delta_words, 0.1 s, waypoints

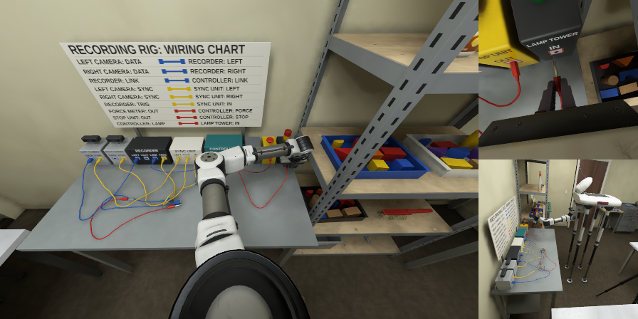R 245 608 557, 0 91 41, 100 0 1, 12. Base. Head 0 46. Camera 673, 0 72 70, 100 0 0

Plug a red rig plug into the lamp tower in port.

R right 6 up 1 away 5 tipaway 0 close 12 B500499500 E501500
